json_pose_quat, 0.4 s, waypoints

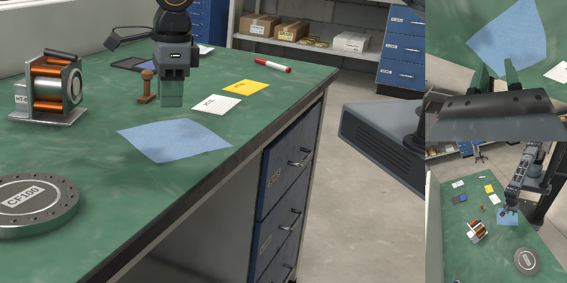R 128 593 98, 0 0 -100, 100 -9 0, 32. Camera -713 803 387, 87 -31 -40, -31 -95 7
{"arm": {"position": [0.128, 0.593, 0.098], "rotation": [0.000, 0.740, 0.673, -0.003], "gripper": 0.032}}

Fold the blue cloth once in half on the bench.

{"arm": {"position": [0.223, 0.599, 0.052], "rotation": [0.001, 0.589, 0.808, -0.001]}}
